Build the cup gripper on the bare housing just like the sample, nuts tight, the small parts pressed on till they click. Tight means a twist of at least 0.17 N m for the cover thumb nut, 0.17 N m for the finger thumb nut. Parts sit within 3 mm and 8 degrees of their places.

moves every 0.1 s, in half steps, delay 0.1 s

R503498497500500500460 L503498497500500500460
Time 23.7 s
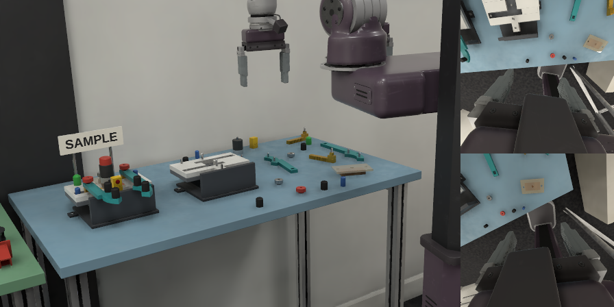C516 R580564625501600499597500525094e613453596 L513564608501600499597500524094e535450574

R511502506500500500460 L514502500500500500460
R524506516500500500460 L533512504500500500460
R542526531501500501468 L557536511501500501473
R561554547 L576566517
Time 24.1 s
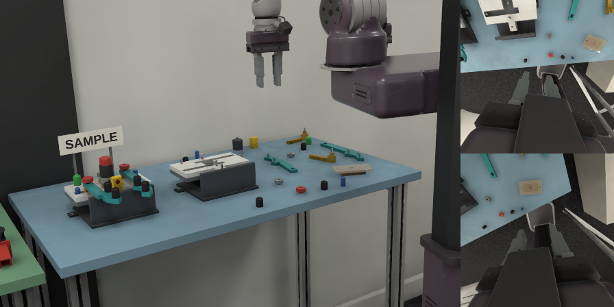C516 R584567628500600499597500525022e614454599 L519567609500600499597500524027e537451577

R574576556 L589588518
R575586561 L593598520501498499500
R574592559 L592604518
R572596555 L591608517
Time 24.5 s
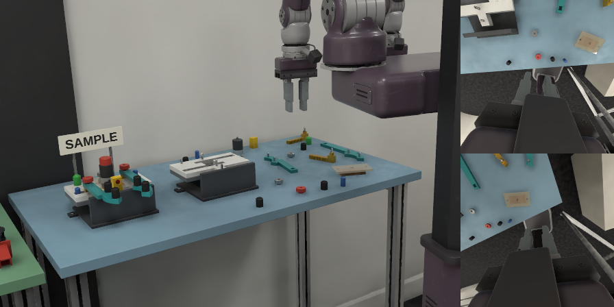C516 R599584641500600499597501525022e616465615 L537588614500600499597501525027e542463594

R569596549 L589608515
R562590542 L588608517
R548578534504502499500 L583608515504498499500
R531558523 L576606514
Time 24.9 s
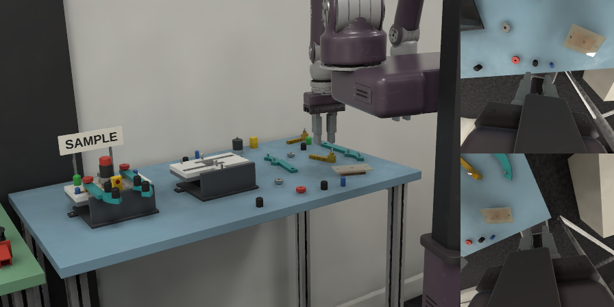C516 R611603650500600499597500524022e621481629 L555611617500600499597500526027e555484609

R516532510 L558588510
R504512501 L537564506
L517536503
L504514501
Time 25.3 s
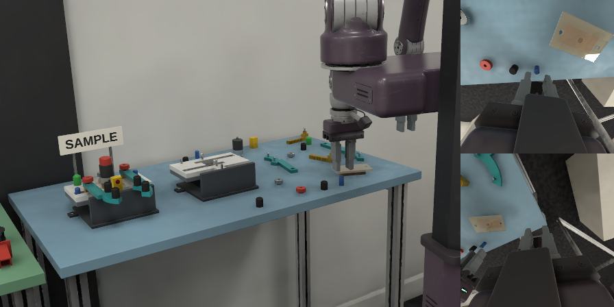C516 R613608652500600500597500524022e621484631 L563625618500600500597501526027e562497613

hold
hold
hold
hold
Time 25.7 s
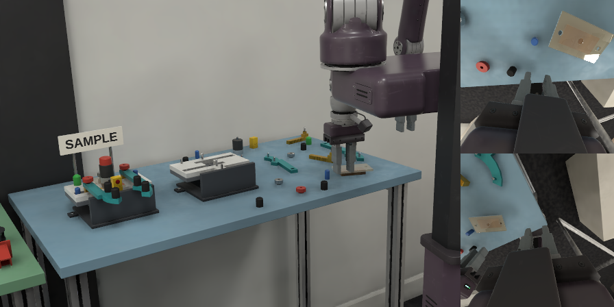C516 R613608652500600500597500524022e621484631 L563626619500600500597500526027e563499613

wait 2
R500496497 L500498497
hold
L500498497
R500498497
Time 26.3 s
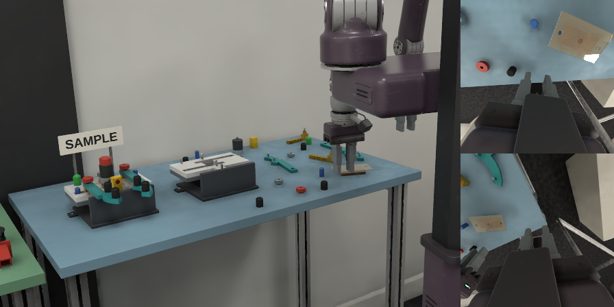C516 R613607652500600500597500524022e621484631 L563626619500600500597500526027e563499613

L500498497
hold
R500498497 L496492504
L490482516
Re501500499 L480480537e480484514
L469484559
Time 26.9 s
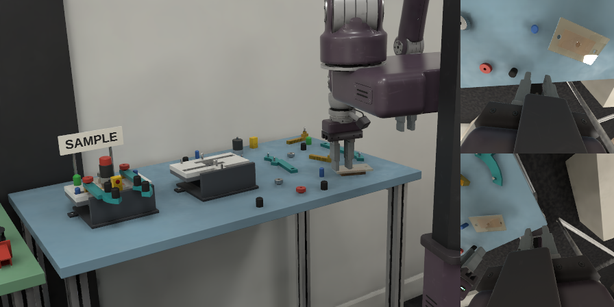C516 R613607651500600500597500524022e621484631 L561623623500600501597500526027e560496614

L461494574
L459502578
L468510561
L480516537
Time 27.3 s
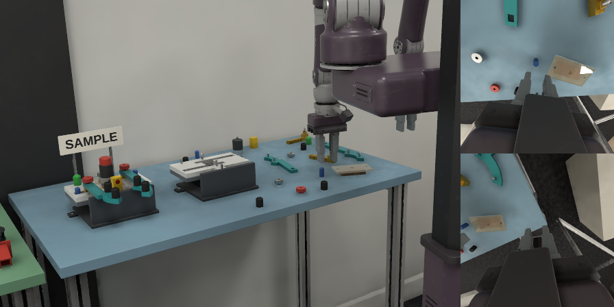C516 R613607652500600500597500524022e621484631 L555623637501600500597499526027e555498617

L489514517
L496506504
hold
hold
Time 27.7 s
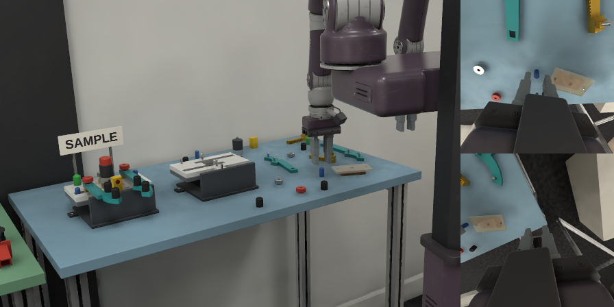C516 R613607652500600500597500524022e621484630 L553626640500600500597500526027e552502618

L500502497
L500516494499500501500
L500528492
L501526493
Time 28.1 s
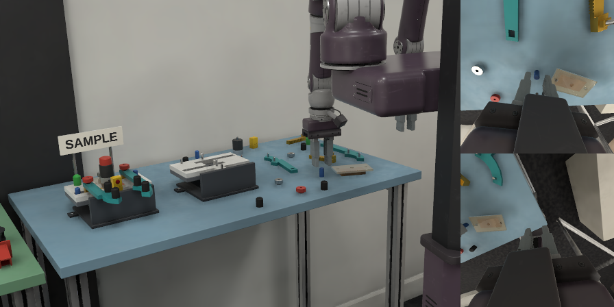C516 R613607652500600500597500524022e621484630 L553628640500600499597500526027e553503619

L501518496
L500508497
L500502497500500500473
hold
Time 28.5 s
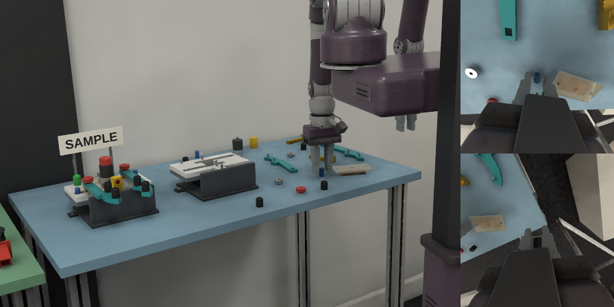C516 R613607652500600500597500524022e621484630 L553632639500600499597501526027e553507619

hold
hold
L499494499
L494478497
L484460493500498500500
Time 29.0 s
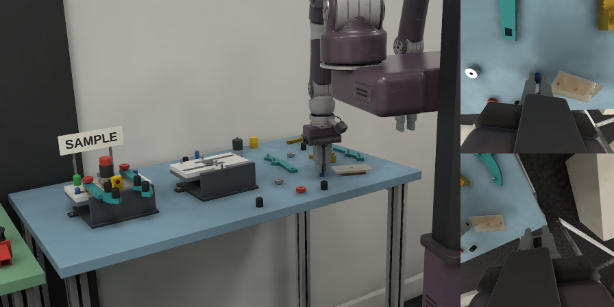C516 R613607652500600500597500524022e621484630 L552632640500600499597501526012e553507619

L455446486500496500500
L421440480500494500500
L394444476500492500500
L378448472499490501500
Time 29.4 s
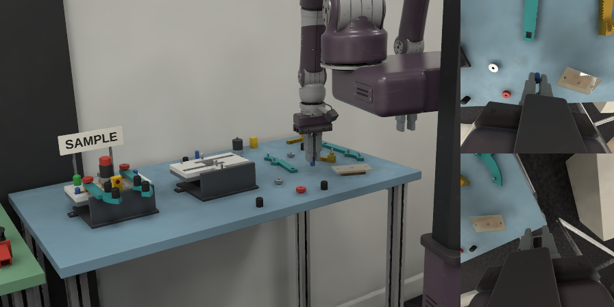C516 R613607652500600500597500524022e621484631 L541620637500600500596500529012e541494615

L373456469499490501500
L368462468499490501500
L368468468499488501500
L368472468499488504500
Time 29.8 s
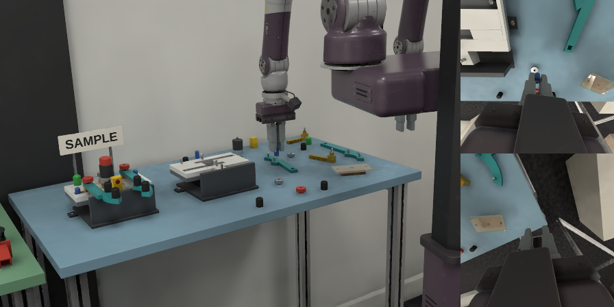C516 R613607652500600500597500524022e621484630 L514611631501600500593499536012e522488607

L366478468499490504500
L366482468499490501500
L366488468499488501500
L367496466500488503500
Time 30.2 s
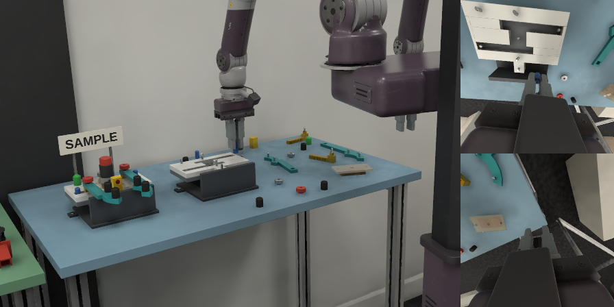C516 R613607652500600500597500524022e621484630 L490608626501600500591499542012e510488600

L380508471500490503500
L395518475500492503500
L428526482
L462528490500498503500
